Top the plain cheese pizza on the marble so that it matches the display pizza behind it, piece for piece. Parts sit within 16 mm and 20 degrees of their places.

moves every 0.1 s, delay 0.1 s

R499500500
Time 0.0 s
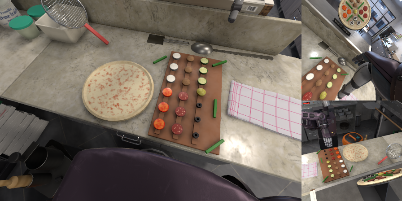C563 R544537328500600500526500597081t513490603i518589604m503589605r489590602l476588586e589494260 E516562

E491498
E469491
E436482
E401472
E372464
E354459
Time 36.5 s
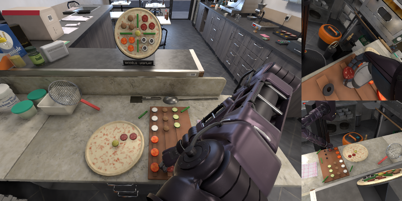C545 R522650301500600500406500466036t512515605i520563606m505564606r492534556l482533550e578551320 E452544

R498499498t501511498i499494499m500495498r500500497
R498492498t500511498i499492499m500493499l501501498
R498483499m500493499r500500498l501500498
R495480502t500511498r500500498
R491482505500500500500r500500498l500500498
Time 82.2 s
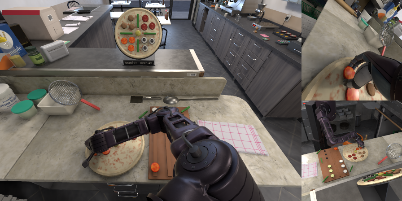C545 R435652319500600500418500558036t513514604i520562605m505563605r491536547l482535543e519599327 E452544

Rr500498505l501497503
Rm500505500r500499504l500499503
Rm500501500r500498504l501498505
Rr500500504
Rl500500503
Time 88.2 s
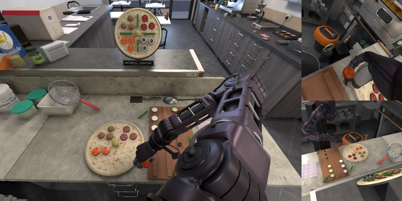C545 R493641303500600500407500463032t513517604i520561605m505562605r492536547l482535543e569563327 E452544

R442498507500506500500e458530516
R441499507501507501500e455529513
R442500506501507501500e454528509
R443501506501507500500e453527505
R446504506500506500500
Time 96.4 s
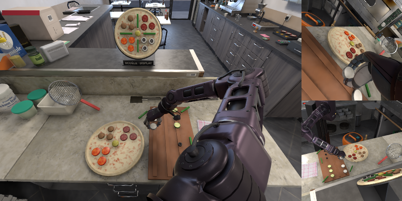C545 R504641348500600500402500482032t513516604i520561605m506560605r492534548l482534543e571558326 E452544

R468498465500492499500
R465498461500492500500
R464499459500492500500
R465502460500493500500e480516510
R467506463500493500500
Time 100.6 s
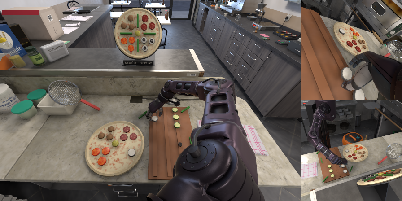C545 R507648368500600500409500458050t512508605i520570606m506571605r492534556l482533550e558572331 E452544

hold
hold
hold
Rt500511500i500488500m500488500
Rt500512500
Rt500511500i500489500m500488500
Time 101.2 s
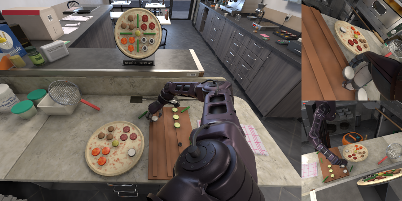C545 R507650368500600500409500458040t512512605i520565606m506565606r492534556l482533550e557573332 E452544

Rt500501500
Rt501503499i499497499m500498499
Rt501509498i499496499m499497498r500500498l500500498
Rt501515497i499495499m499496498
Ri499495499r500500497l501500498
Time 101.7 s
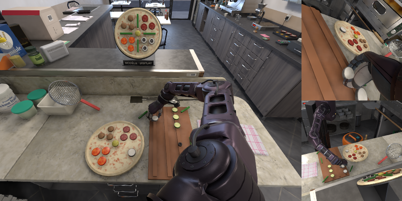C545 R507650368500600500409500458032t513515605i520560606m505560605r492534555l482533549e557573332 E452544

R499495498i499493499m500494499l501501498
R499486498i499492498r500500498
R497479497m500493498r500500498l500500498
R494478493
R493484491i499493499m500494498r500500498l500500498
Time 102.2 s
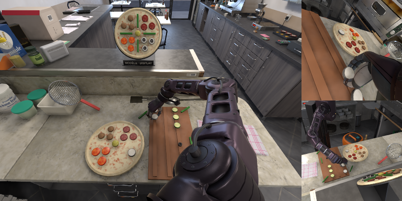C545 R506644367500600500409500458031t512516604i520559605m505560605r492534552l482534546e559570331 E452544

R496492494
Rr500500498l500500498
hold
Ri499493498r500501498l500501498
R498500497
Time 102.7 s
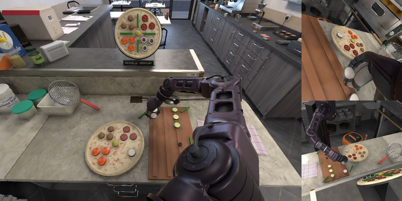C545 R505641365500600500409500458031t512516604i520559606m505560605r492534549l482534544e561568331 E452544

R491500489
R482499479500499500500
R472499467500498500500r499501499e500496501
R465498460500498500500
R461498457500498500500
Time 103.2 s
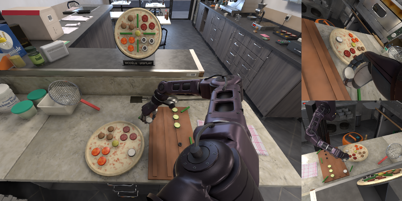C545 R497641356500600500410500456031t512516604i520559605m505560605r492535547l482535543e561567331 E452544

R461498455499498500500
R460498454499498501500
R461499455500498501500
R461501455500498500500
R463503458500498500500e476513507
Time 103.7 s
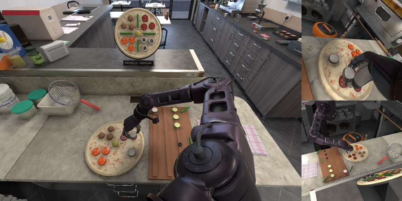C545 R477641333500600500412500453031t512516604i520559605m505560605r491536547l482535543e556570333 E452544

R469510464500498500500e476513506
R478518474500498501500
R488521484
R496520494
R500515498500500500500
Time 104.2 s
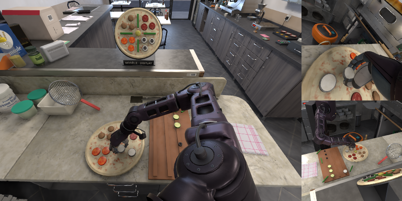C545 R466648320500600500413500451031t512516604i520559605m505560605r491536547l482535543e546577335 E452544

R500511499
hold
hold
hold
R500500499t500506499i500497499m500497499
Rt500499500i500499500m500499500
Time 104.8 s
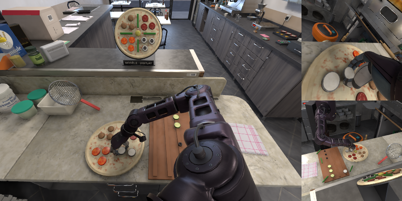C545 R466652320500600500413500451031t512516604i520559605m505560605r491536547l482535543e544579334 E452544

Rt500498500i500502500m500502500
Rt500496500i500504500m500504500
Rt500492500i500512500m500511500r500500501l500500501
Ri500510500r500498503l500498504
Rt501496500m500506500r500499505l500499503
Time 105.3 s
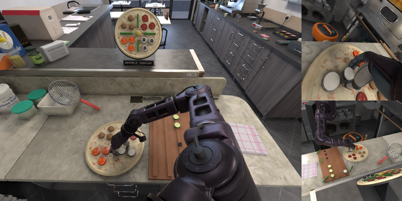C545 R466652320500600500413500451045t512509604i520567606m505567605r491535548l482535543e544580334 E452544

Rt501500500r500499503l500499505
R500492499
R500480500500501500500t500501500r500500502l501499503
R506471509500504500500l501499502
R515470523500508500500l501500501
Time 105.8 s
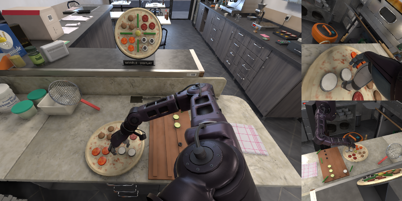C545 R466647321500600500413500451050t513508604i520571605m505571605r491534552l482533549e546578335 E452544

R525477537500511500500r500500502l500500501
R530488545500512500500
R532496548500513500500r500500502
R531499549500513499500
R531500548500512499500
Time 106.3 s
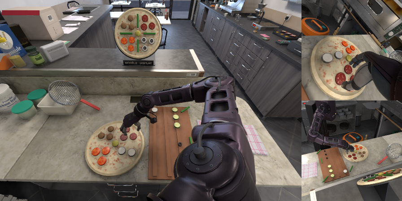C545 R479639341499600500405499470050t513508604i520571605m505571605r491534555l482533550e557569333 E452544

R531500549500512500500
R533500549500513500500
R533500549501513500500
R531500548501512499500
R531501547501512499500
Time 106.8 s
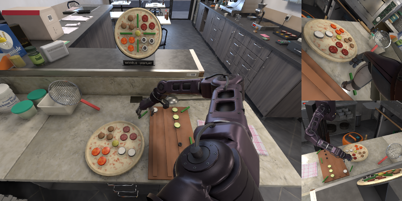C545 R496639367499600500400499491050t513508604i520571605m505571605r491534555l482533550e562566331 E452544

R527506542500512500500e490506504
R521513533500511500500
R513517522501508499500
R506520508501504499500
R501517501
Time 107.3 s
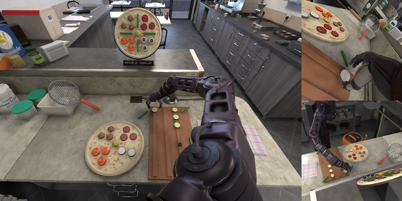C545 R507645384500600499400500509050t513508604i520571605m505571605r491534555l482533550e557570332 E452544

R499512499
R499508498
hold
hold
hold
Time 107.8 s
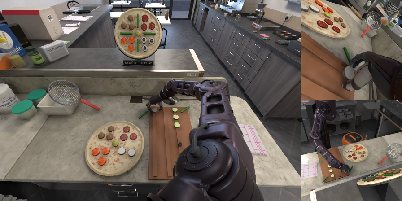C545 R507650384500600500400500509050t513508604i520571605m505571605r491534555l482533550e555574332 E452544

Rt500512500i500488500m500488500
hold
Rt500512500i500488500m500488500
Rt500503499i499499499m500499499
Rt501507498i499499499m500498498r500500498l501500498
Rt501512498i499497499m500496498
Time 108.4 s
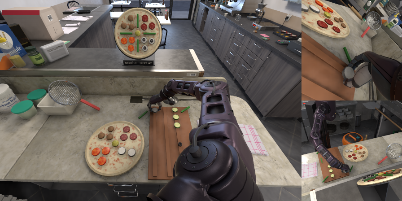C545 R507650384500600500400500509033t513515605i520561606m505561606r491534555l482533550e555574332 E452544

R499494499t501511498r500500497
R499485499t500511498i499494499m500493498l501500498
R498479496t500511498i499493499m500492498r500500498
R496479491r500500498l500500498
R495485490r500500498l500500498
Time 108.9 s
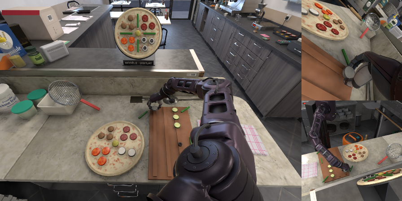C545 R507645384500600500400500509032t513517604i520562605m505562605r492534552l483533547e557571332 E452544

R497492493
R498497497m500494499r500500498l500500498
hold
hold
R493499488r500501498l500501499
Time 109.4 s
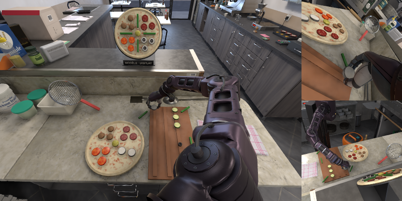C545 R506641382500600500400500509032t513517604i520561605m505561605r492534549l482533545e560568331 E452544

R486499475500499500500
R480499461500498500500
R475498453
R473498448500498500500
R471498446
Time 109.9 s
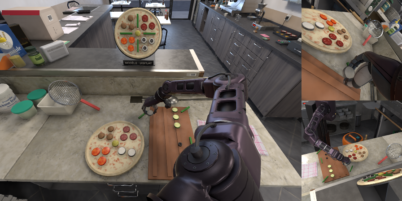C545 R499641368500600500400500507032t513517604i520561605m505561605r492535548l482534544e564565330 E452544

R471499447
R471499447499499501500
R471499446499498501500
R471499446499498500500
R471499448500498500500
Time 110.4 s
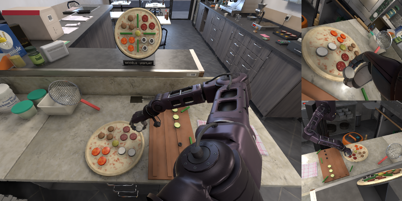C545 R485641342500600500400500505032t513517604i520561605m505561605r492535548l482534544e564565330 E452544

R472500449e483516506
R472501448500499500500
R473503451500498500500
R478511459
R484518470499499500500
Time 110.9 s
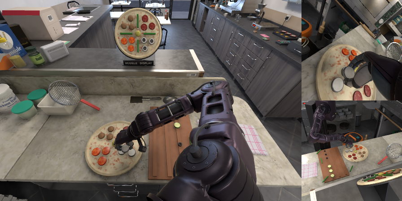C545 R471641316500600500400500502032t513517604i520561605m505561605r492535548l482534544e555575332 E452544

R491521483
R496520493
R499516498
R500511499
R500506499
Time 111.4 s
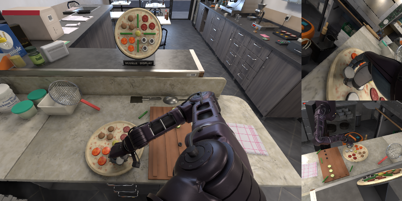C545 R467651308500600499400500501032t513517604i520561605m505561606r492535548l482534544e549585331 E452544

R500502499501500500500
hold
Ri500495499m499493498r500501499l500501499
hold
Rt500506499i500497500m500496499
Rt499500500i499500500m501500500r500499501l500499501
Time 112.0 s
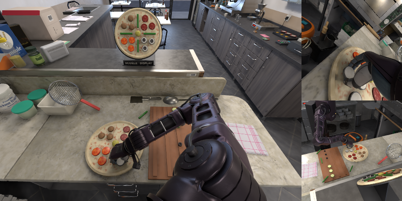C545 R467652308500600500400500501032t513517604i520561605m505561605r492535547l482535543e549585330 E452544

Rt500498500i500502500m501502500r500499501l500499501
Rt500496500i500504500m500505500
Rt501492500i500509500m500510500r500500502l500500501
Rr500498502l501499503
Rt500495500i500505500m500505500r500499504
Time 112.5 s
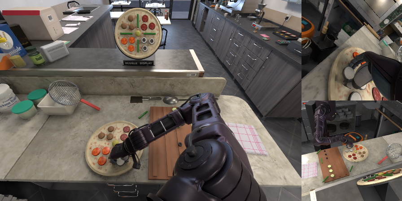C545 R467652308500600500400500501041t512513605i520565605m505566606r492534548l481534544e549585331 E452544

Rl501499505
Rm500499500
Rr500500502
R500493500
R501480500r500500502l500500501
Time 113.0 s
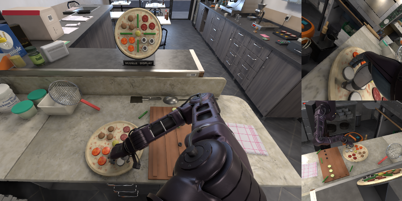C545 R467652308500600500400500501050t513508604i520570605m505571606r492533552l482533549e549585331 E452544

R511472503
R529472507
R546480512r500500501
R555490513
R557497514
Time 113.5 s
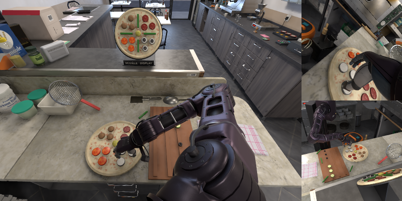C545 R477641311500600500400500501050t513508604i520570605m505571606r492533554l482533550e560573330 E452544

R556499515r500501501
R555500515
R556501515
R557501515
R556501515
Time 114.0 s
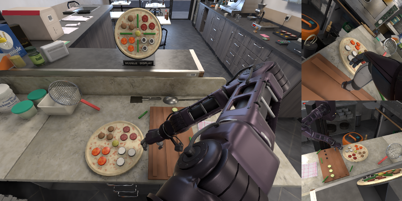C545 R506640319500600500400500501050t513508604i520570605m505571606r492534556l482533550e576550321 E452544

R554501514e497469495
R549502513e494476499
R540503511
R531503508
R521502505
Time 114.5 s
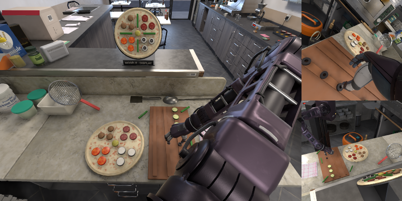C545 R532641327499600500400499501050t513508604i520570605m505571606r492534556l482533550e577535318 E452544

R509501502
hold
hold
hold
hold
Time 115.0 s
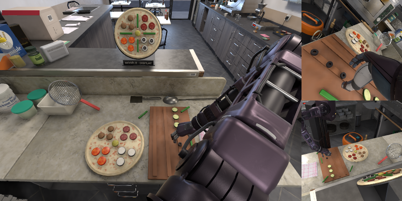C545 R538641328500600500400500501050t513508604i520570605m505571606r492534556l482533550e576534318 E452544

hold
hold
R498501499
hold
R499500500
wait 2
R499502499t500511500i500490500m500495500
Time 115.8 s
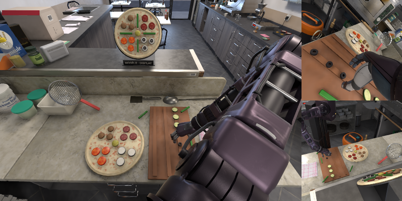C545 R538642328500600500400500501050t513508604i520570605m505571606r492534556l482533550e576535318 E452544

R499505499
R499509499t500506500i500495500m500494500
R499511499t500504500i500497500m500494500
R499512499t500499500m500499500
R499512500t500505499i500495499m500498499r500500499l500500499
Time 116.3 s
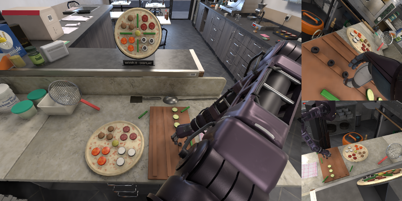C545 R538645328500600500400500501033t513517605i520562606m505563606r492534556l482533550e577538319 E452544

R499511499t500500499i500499500r499500500l500501500
R499509499t500504499i500498499m500496499r500500499
Rt501507499i499497499m500494499r500500498l500500498
Rt501511498i499495499m500494499l501500498
Rt500497501i500502501m500501501r500500501l500499501
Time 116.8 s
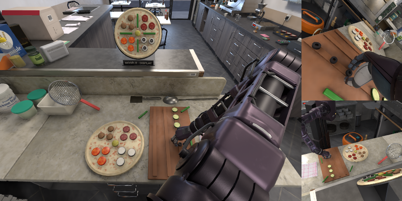C545 R538650328500600500400500501023t513522603i520557604m505559604r492534554l482533549e577543320 E452544

Rt499494501m500502501l500500502
Rm500503501
Rt500503500i500495500m500495500
Rt500505500m500495500
Ri500494500m500495500
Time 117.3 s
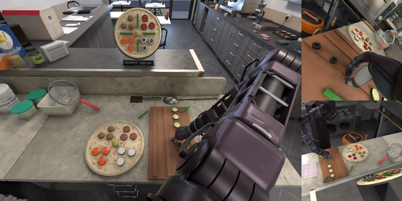C545 R538650328500600500400500501024t513521604i520557606m505558605r492534556l482533550e577543320 E452544

Rt500504500i500494500m500495500
Ri500495500m500495500
Rt500503500i500494500m500495500
Rt500498500i500497500
Rt500504499i500497499m500499499r500500499l500500499
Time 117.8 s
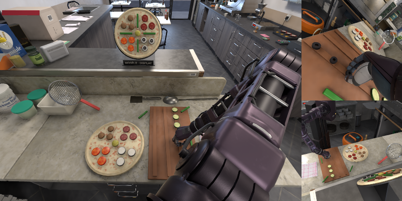C545 R538650328500600500400500501014t513524605i520550606m506551606r492534556l482533550e577543320 E452544

Rt501509497i499496498m500497498r500500498l500500498
Rt501514496i499496498m500496498l501500498
R499495499r500500497l501500498
R499486499i499494498m499495498l501501498
R496480498r500500498
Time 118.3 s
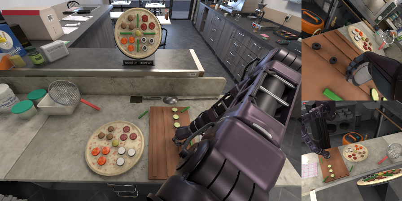C545 R538648328500600500400500501012t513526604i520550605m506551605r492534553l482533548e577542320 E452544

R491479497r500500498l500500498
R489485497m500494498r500500498l500500498
R493493498
Rr500500498l500500498
hold
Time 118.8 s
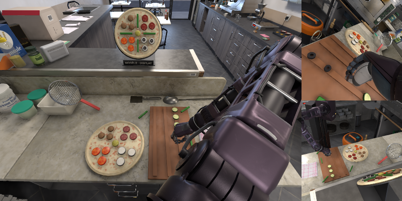C545 R535641327500600500400500501011t512526604i520550605m505551605r492534550l482534545e577535318 E452544

hold
R487499496t502510497r500501498l500501499
R473497492
R458497488
R450497486
R445498484r499501499l500501499
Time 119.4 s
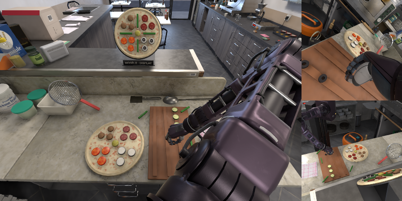C545 R526641325500600500400500501011t513526604i520550605m505551605r492535548l482535543e577537319 E452544

R445499484
R443500484
R443500484
R444500484
R444499484
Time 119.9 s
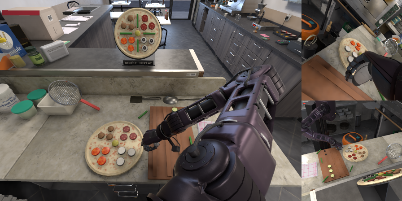C545 R498640317500600500400500501011t513526604i520550605m505550605r491536547l482536543e573556324 E452544

R445500485
R447502485
R454506487
R465511489
R479515493
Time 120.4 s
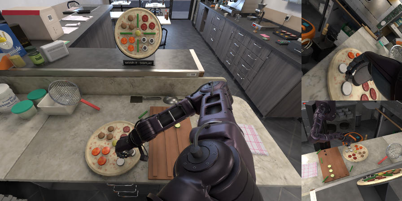C545 R472641310500600500400500501011t513526604i520550605m505550605r491536547l482536543e554575332 E452544

R492517496
R500514498t500510497r500501500
R501510499
R500505499
hold
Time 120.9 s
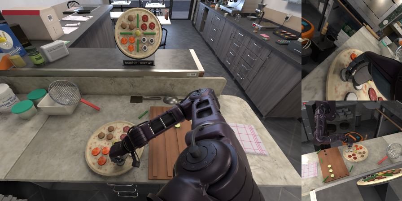C545 R467649308500600500400500501011t513526604i520549605m505551605r491536547l482536542e548582332 E452544

hold
hold
R500500499
hold
hold
R500500499
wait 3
Rt500505499i499497499m500497499
Rt500501500i500499500m500499500
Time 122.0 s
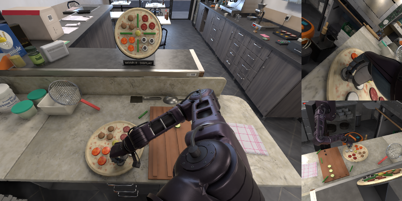C545 R467649308500600500400500501011t513526604i520549605m505551605r491536547l482536542e548582332 E452544

Rt500498500i500502500m500502500
Rt500496500i500505500m500504500
Rt500492500i500511500m500510500r500500501l500500501
Rt500492500i500510500m500509500r500498505l501498503
Rt500497500i500506500m500506500r500499503l500499503
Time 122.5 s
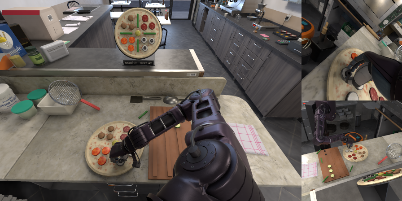C545 R467649308500600500400500501024t513520604i520557606m505557606r491536547l482535543e548582332 E452544

Rm500501500r500498505l501498505
R501493499r500500503l500499503
R502482499l500500502
R512476500r500500502l500500501
R530477502l500500501
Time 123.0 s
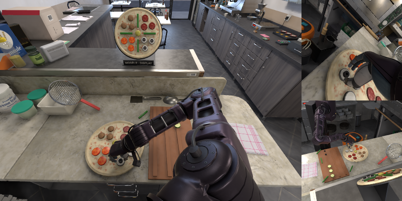C545 R468645308500600500400500501029t513519604i520560606m505560606r492535553l482533548e549581332 E452544

R546484503l501499502
R553492503r500500501l500500501
R554498503l500500501
R555500503
R555500503r500499501
